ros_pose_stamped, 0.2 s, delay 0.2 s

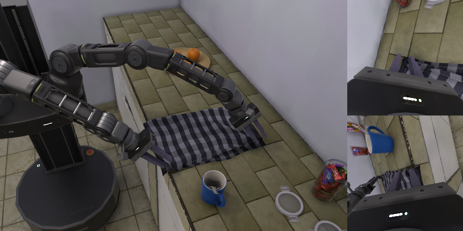R 514 453 53, 30 68 -67, -5 -69 -72, 28. L 529 848 52, 38 52 -76, 3 -83 -55, 28. Camera 1091 252 879, -67 26 -70, 35 94 2
right_pose: {position: {x: 0.5143, y: 0.4527, z: 0.0534}, orientation: {x: -0.909, y: 0.084, z: -0.131, w: 0.386}}
right_gripper: {position: 0.0280}
left_pose: {position: {x: 0.5286, y: 0.8476, z: 0.0520}, orientation: {x: -0.938, y: 0.044, z: -0.190, w: 0.287}}
left_gripper: {position: 0.0277}

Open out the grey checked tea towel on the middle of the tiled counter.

right_pose: {position: {x: 0.5132, y: 0.4523, z: 0.0948}, orientation: {x: -0.909, y: 0.084, z: -0.131, w: 0.386}}
left_pose: {position: {x: 0.5284, y: 0.8467, z: 0.0959}, orientation: {x: -0.938, y: 0.044, z: -0.190, w: 0.286}}
